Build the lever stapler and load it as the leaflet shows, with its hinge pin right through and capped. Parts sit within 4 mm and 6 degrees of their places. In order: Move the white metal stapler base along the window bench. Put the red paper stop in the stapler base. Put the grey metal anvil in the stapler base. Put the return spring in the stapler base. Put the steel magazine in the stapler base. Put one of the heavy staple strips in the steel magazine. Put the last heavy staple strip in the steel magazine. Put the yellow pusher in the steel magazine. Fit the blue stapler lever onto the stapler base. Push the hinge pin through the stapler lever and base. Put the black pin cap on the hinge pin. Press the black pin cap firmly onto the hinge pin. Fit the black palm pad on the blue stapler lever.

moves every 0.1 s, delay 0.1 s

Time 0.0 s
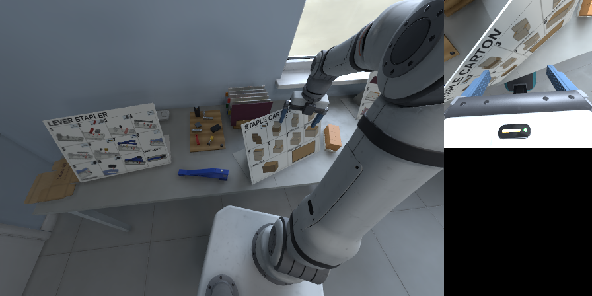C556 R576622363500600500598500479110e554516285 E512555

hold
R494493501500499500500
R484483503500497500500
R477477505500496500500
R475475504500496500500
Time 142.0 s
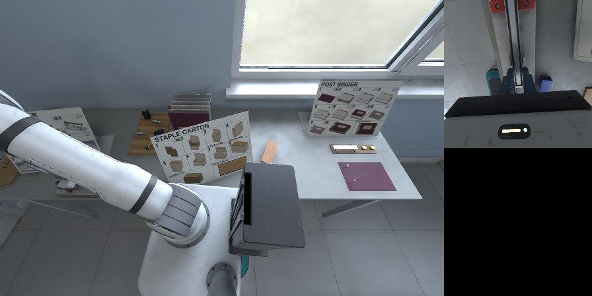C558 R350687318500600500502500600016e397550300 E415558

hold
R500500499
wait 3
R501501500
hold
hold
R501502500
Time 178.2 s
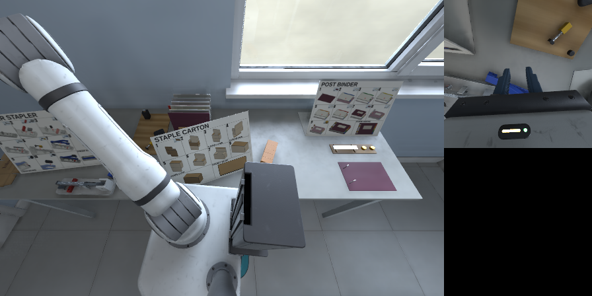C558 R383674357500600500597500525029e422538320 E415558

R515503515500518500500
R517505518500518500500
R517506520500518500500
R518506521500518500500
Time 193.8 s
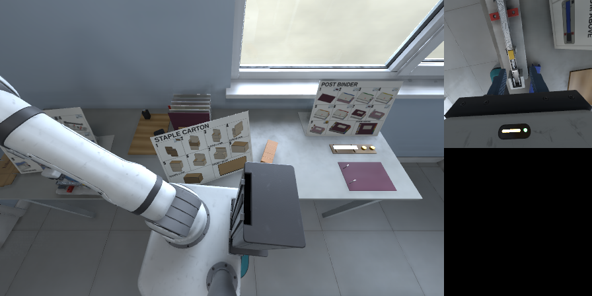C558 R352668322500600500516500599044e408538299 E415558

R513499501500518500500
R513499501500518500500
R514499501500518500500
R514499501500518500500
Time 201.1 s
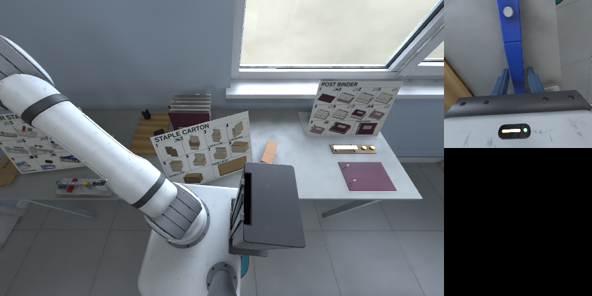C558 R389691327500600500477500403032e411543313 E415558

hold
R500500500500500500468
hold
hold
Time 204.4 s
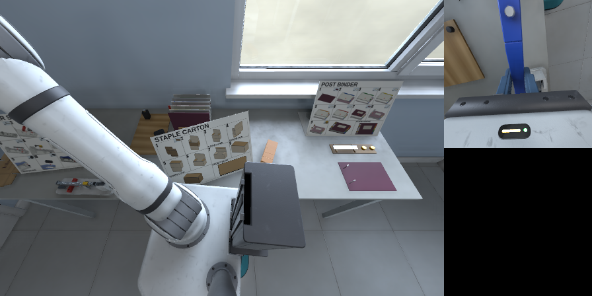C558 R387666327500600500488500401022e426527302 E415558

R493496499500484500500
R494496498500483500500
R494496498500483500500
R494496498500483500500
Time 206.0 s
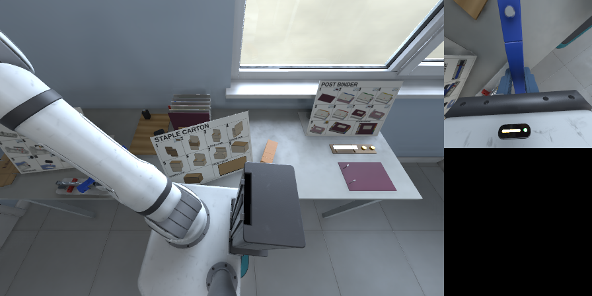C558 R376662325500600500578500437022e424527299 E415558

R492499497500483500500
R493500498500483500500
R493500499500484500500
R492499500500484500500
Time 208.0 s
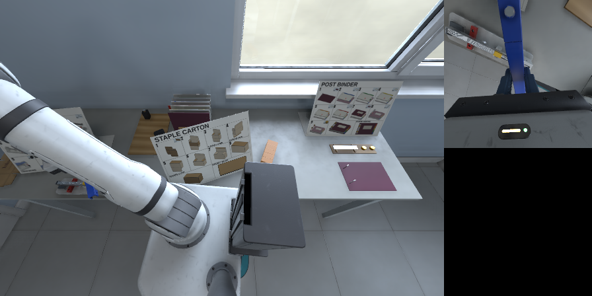C558 R358662322500600500582500557022e414533298 E415558

R490501498500485500500
R494500499500491500500
hold
hold
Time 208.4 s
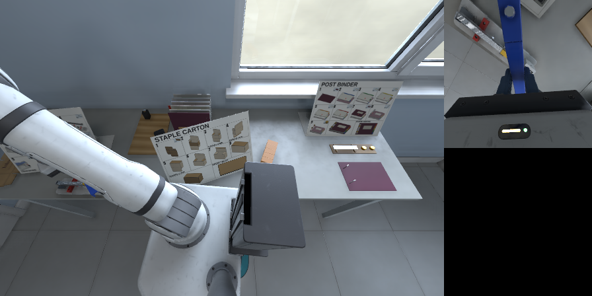C558 R354663321500600500571500571022e412535298 E415558

hold
R496499499500493500500
R492500498500485500500
R490500498500483500500
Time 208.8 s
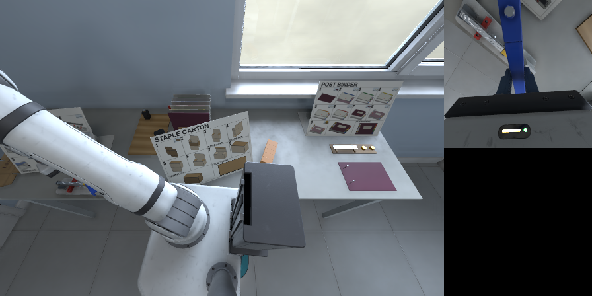C558 R353663321500600500563500578022e411535297 E415558

R490501498500483501500
R490500497500483501500
R489500496500483500500
R489501497501483500500
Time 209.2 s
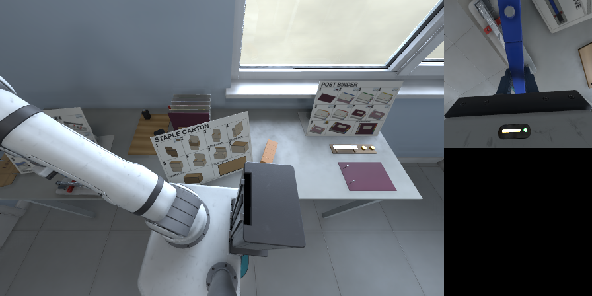C558 R347663320500600500538500593022e408537297 E415558

R489502498500484500500
R490502498500485500500
R490502498500485501500
R492504498500487501500
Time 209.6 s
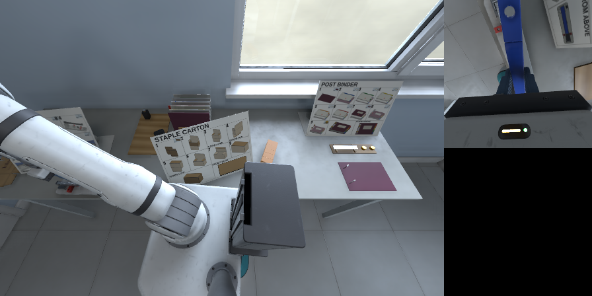C558 R343665319500600500516500599022e405540297 E415558

R494506499500490500500
R495509500500493500500
R495511499500495500500
R496510498500497500500
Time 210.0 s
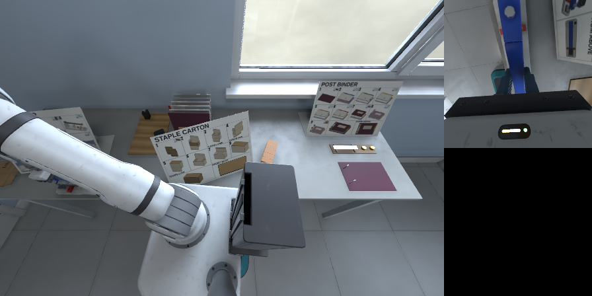C558 R341669319500600500506500600022e402543297 E415558

R497508498500498500500
R498505499500498500500
R499503500
hold
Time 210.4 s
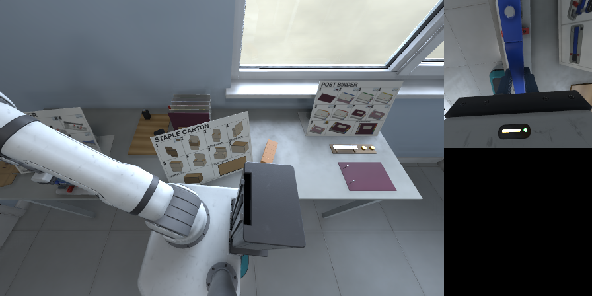C558 R340672318501600500503500600022e400545297 E415558

hold
hold
R500500500
hold
R500501500500499500500
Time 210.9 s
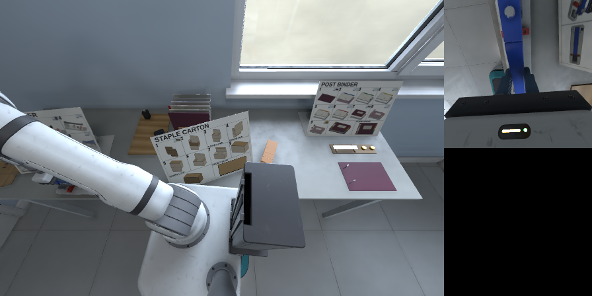C558 R340672318501600500503500600022e400545297 E415558

R499501500
hold
hold
hold
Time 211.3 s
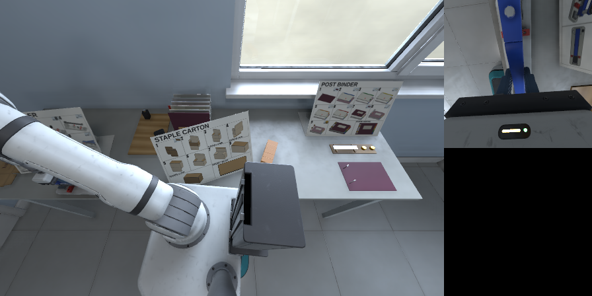C558 R339673318501600500503500600022e400546298 E415558

R500500499
R500501499
R500502500
R501502500
R501502500
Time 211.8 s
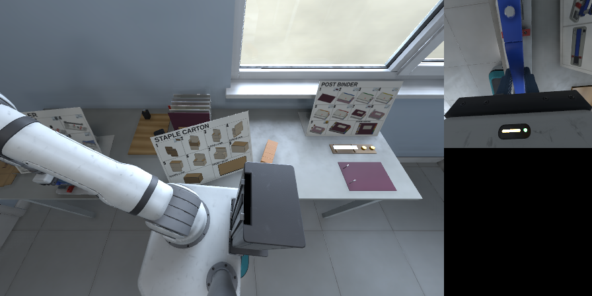C558 R340674318501600500503500600022e399546298 E415558

R500502500
hold
R500501501
hold
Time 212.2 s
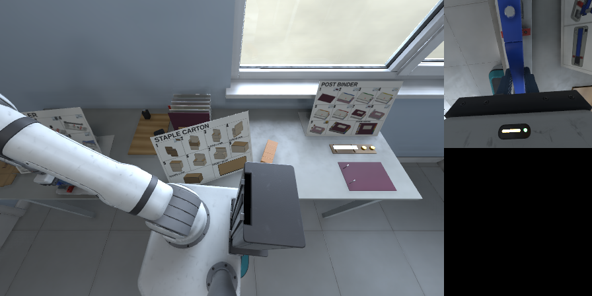C558 R340674318502600500503500600022e399547298 E415558

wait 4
R500501501
hold
hold
hold
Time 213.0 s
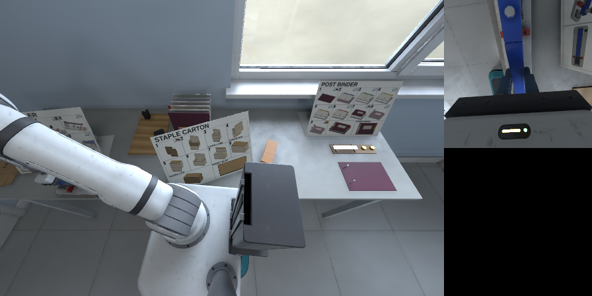C558 R340675318501600500503500600022e399547298 E415558

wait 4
R500500501
R500501501
R500502501
hold
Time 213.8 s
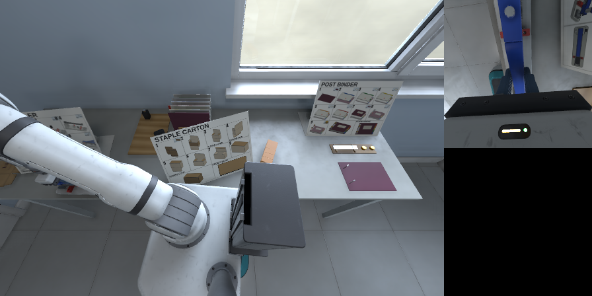C558 R340675318501600500503500600022e398548298 E415558

R500501500
R500501500
hold
hold
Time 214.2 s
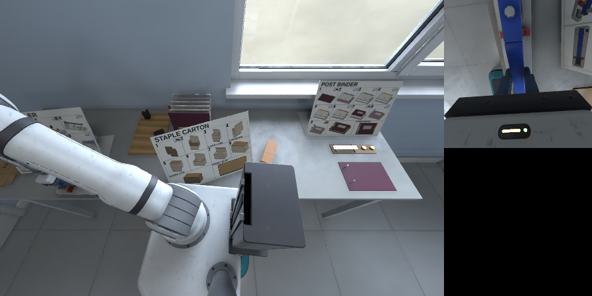C558 R340676318502600500503500600022e398548298 E415558

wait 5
R500500500
hold
hold
hold
R501500500
hold
hold
hold
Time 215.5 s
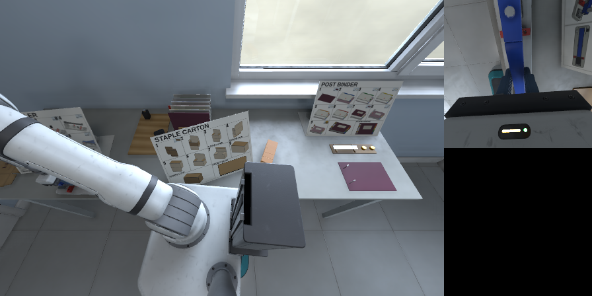C558 R340676318502600500503500600022e398548298 E415558

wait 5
R499501499
hold
hold
hold
hold
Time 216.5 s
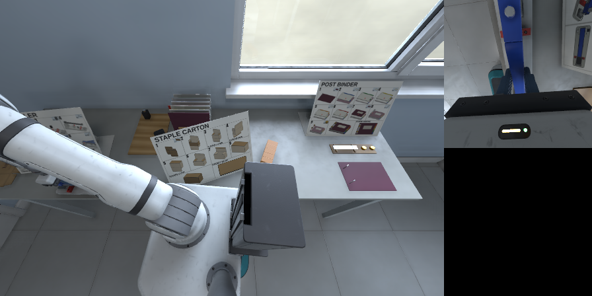C558 R340676318502600500502500600022e398548298 E415558

hold
R499500500500501502500
hold
hold
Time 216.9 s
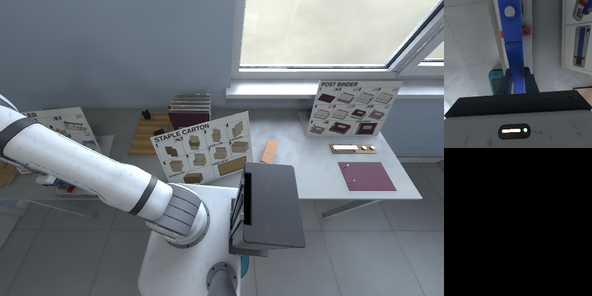C558 R340676318502600500503500600022e398548298 E415558

R499500500
hold
hold
hold
R500499500
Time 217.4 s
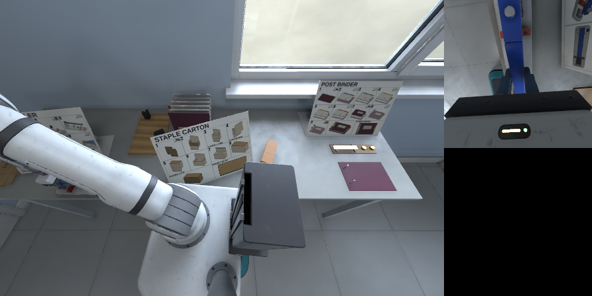C558 R339676318501600500503500600022e398548298 E415558

hold
hold
R500498501
R500497501
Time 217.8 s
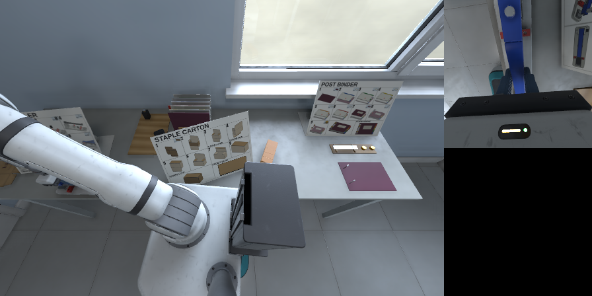C558 R340676318500600500503500600022e398548298 E415558

hold
R501497500
hold
hold
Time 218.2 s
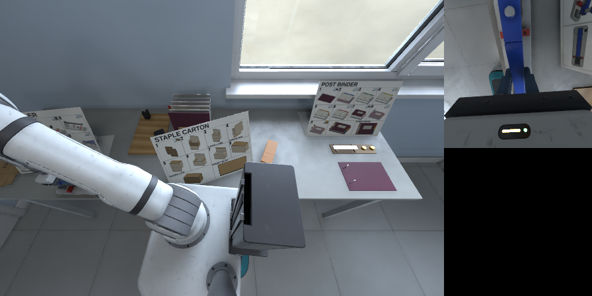C558 R340675318500600500503500600022e399547298 E415558

hold
hold
hold
hold
R500500499
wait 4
R500500501
hold
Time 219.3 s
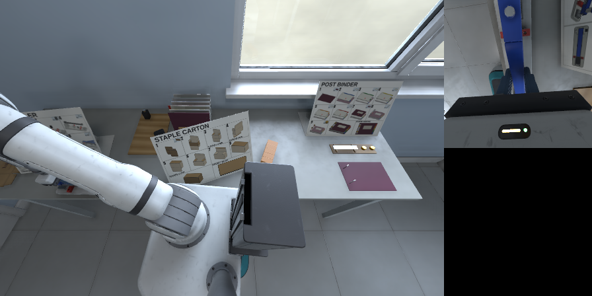C558 R340675318500600500503500600022e398547298 E415558

hold
R500499500
R500500500
hold
R500500499
R500501499
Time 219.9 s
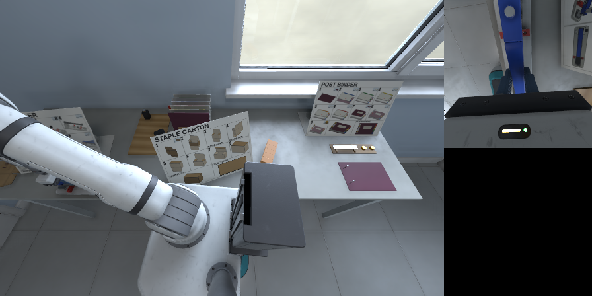C558 R340676318501600500503500600022e398548298 E415558

hold
R501499500500500500500
hold
R500499500
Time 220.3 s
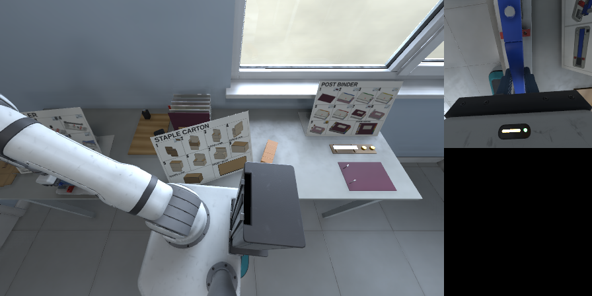C558 R340676318501600500503500600022e398548298 E415558

hold
hold
hold
R501499500
R501500500
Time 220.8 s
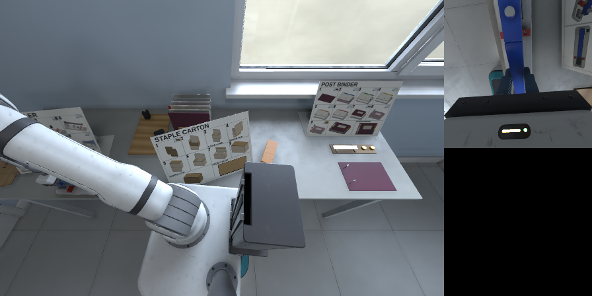C558 R340676318501600500503500600022e398548298 E415558

R501501500
R500502500
R500502500500499500500
R500501500
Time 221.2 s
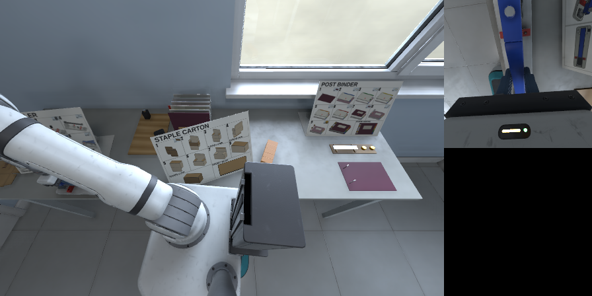C558 R340677318501600500503500600022e398548298 E415558

R500501500
R499501500
hold
hold
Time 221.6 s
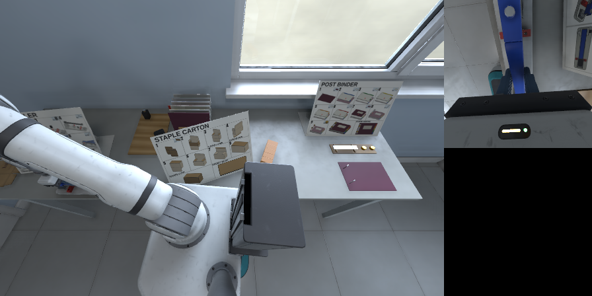C558 R339678318501600500502500600022e397549298 E415558

hold
R501499500
hold
R501500500
R501501500
R501501500
R501501500
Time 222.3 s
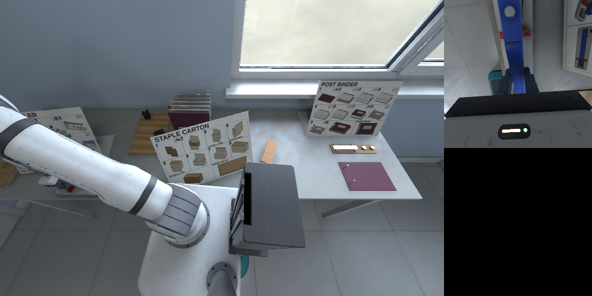C558 R340678318501600500502500600022e397549298 E415558

R500501499
hold
R500500500
hold
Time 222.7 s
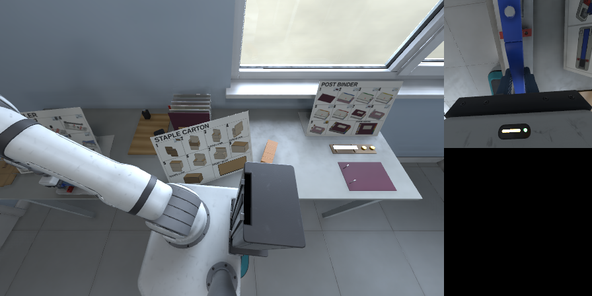C558 R340679318501600500502500600022e397550298 E415558

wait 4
R500500500
hold
R501501500
hold
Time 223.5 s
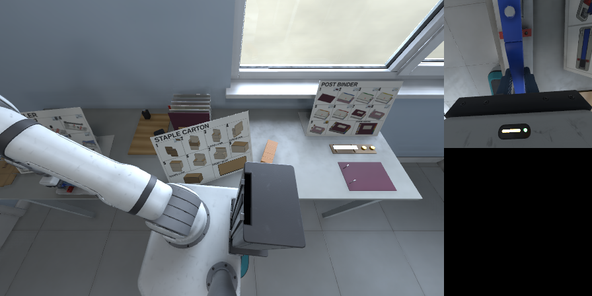C558 R340679318501600500502500600022e397550299 E415558

hold
R501500500
hold
hold
R501501500500500499518
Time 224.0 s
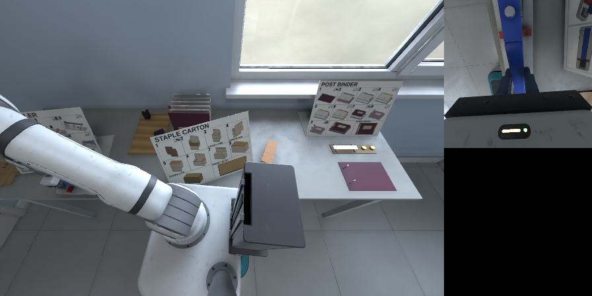C558 R340680318500600500502500600022e397550299 E415558

hold
hold
hold
hold
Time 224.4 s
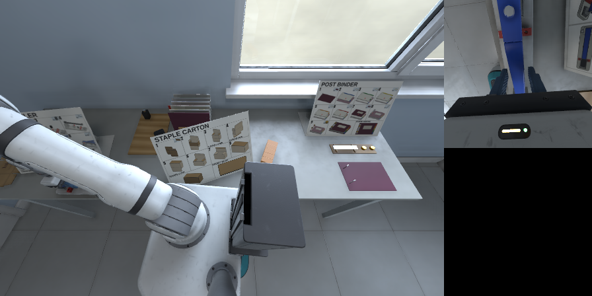C558 R340680318501600500502500600040e396550299 E415558

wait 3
R500497500
R500494500
R501489501
R502484501
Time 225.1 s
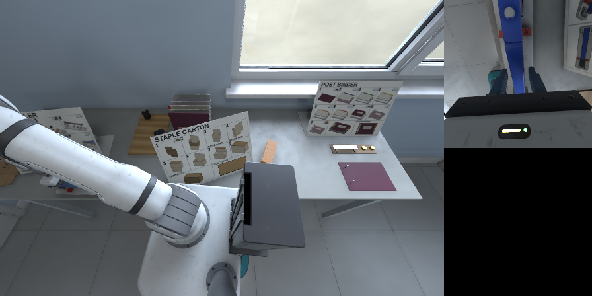C558 R340678318501600500502500600040e398548298 E415558

R503479500
R504477500500499500500
R505481503500495500500
R506486506500491500500
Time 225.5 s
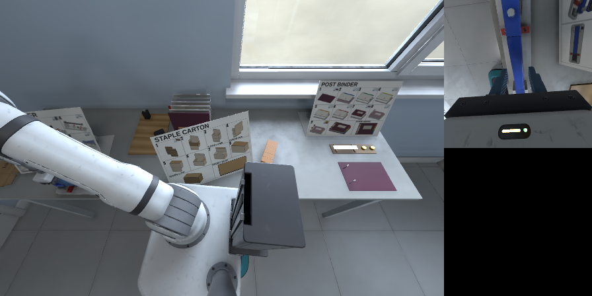C558 R341669318501600500501500600040e402543297 E415558

R506491508500487500500
R506494508500484500500
R505497508500483500500
R505498509500482500500
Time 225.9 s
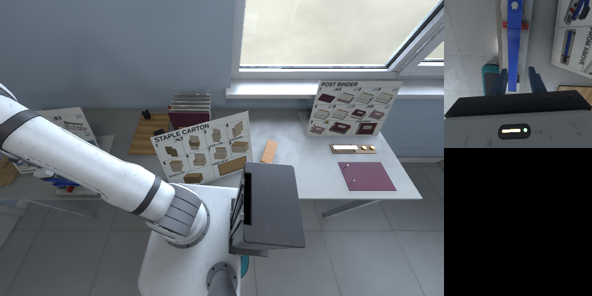C558 R344666322501600500477500597040e405541299 E415558

R505498509500482500500
R505497509500483500500
R505496509500483500500
R505496509500482500500
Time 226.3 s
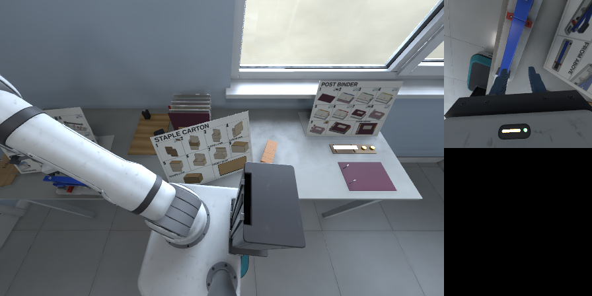C558 R346665326500600500455500589040e407540300 E415558

R505497508500482500500
R506497508500483500500
R506497509500484500500
R505497509500485501500
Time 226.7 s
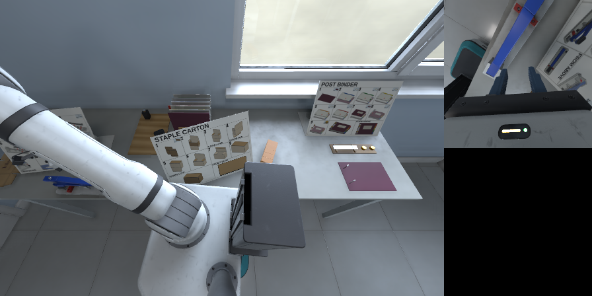C558 R348664329500600500433500575040e409539302 E415558

R504498507500488501500
R502499504500492500500
R501500502
hold
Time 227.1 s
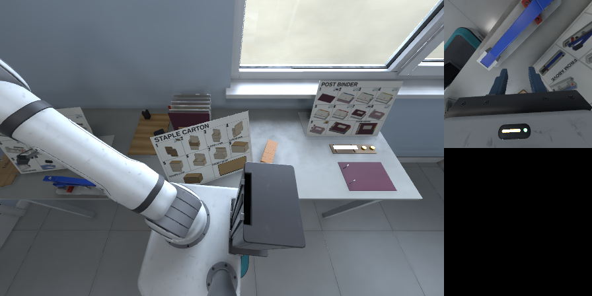C558 R349663332500600500423500563040e409539303 E415558

hold
hold
R505500504501498500500
R511500508501496499500
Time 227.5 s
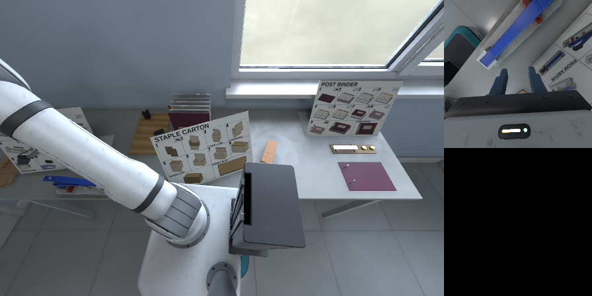C558 R351663333500600501421499562040e410538303 E415558

R519499515501494499500
R525498521502492499500
R529499525503490499500
R530501526503490498500
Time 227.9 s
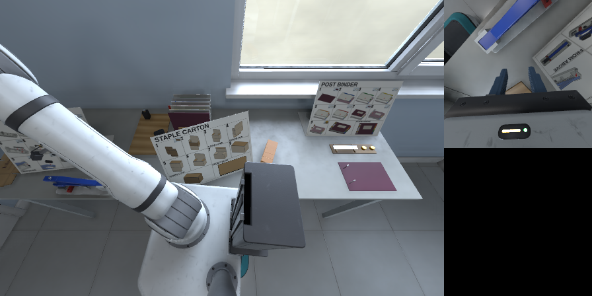C558 R360663341501600503415499553040e414536307 E415558

R526502529505491497500
R521502532508492496503
R518502535511494495500
R515503538513495495500
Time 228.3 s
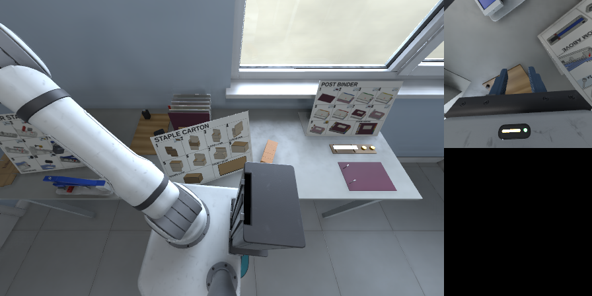C558 R371664356506598517409499542043e417536311 E415558

R512503539514495495495
R510503539514496494500
R509502539514496494500
R509502540514495495497
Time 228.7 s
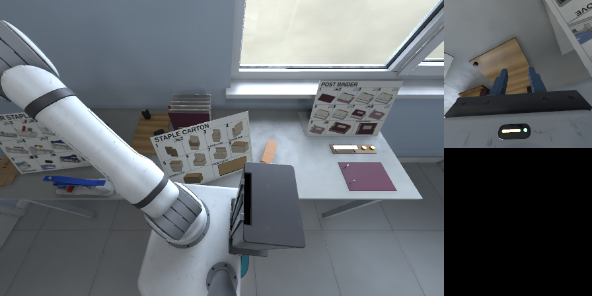C558 R376665373512592536406499535036e416539315 E415558

R510502540514495495500
R510502540514496495500
R508502539514497495500
R506503538515498495500
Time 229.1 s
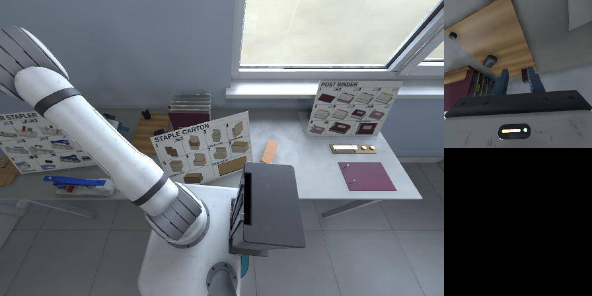C558 R380666388516584552404500529036e415544321 E415558

R505504538515499496500
R505505537515499496500
R505505536516499496500
R505505534516499496500
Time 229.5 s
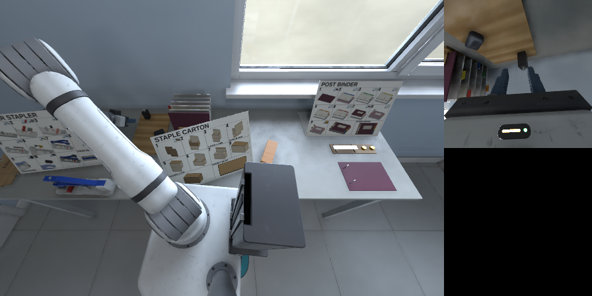C558 R382669406520568571404500527036e411552327 E415558

R504504534515499497500
R504504533514499497500
R504504530512499497500
R504505525509499498500
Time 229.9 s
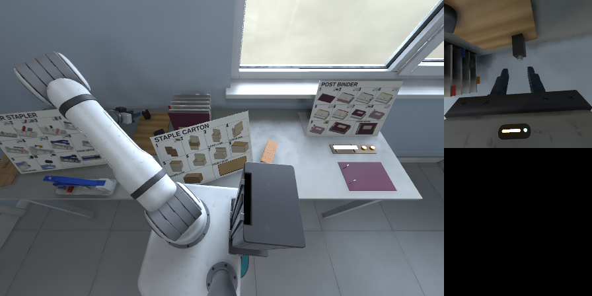C558 R384670418522554581403500526036e409561334 E415558

R504507520505500499500
R504509516
R503509513
R503508512
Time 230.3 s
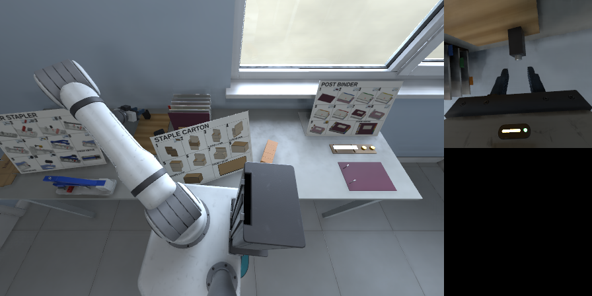C558 R386674425523550583404500526036e409567338 E415558

R502506509
R501504505
R500501502
hold
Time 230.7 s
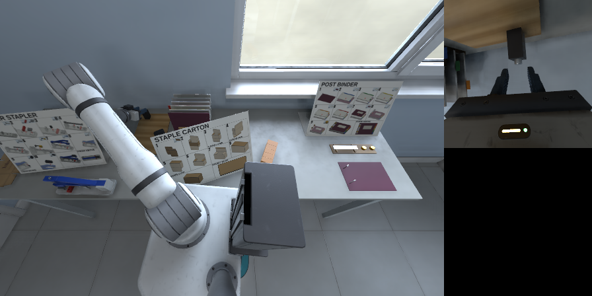C558 R386676428522550584403500526036e409570340 E415558

hold
R500500500
R500500500500500500503
R500501501
R500501502500500500497
R501503503
R501504504500500500492
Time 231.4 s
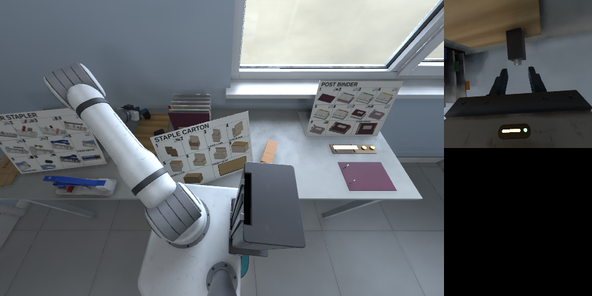C558 R386676429522550584403500526038e409571341 E415558

R501506504
R501506504
R501506504
R501505505500500500497
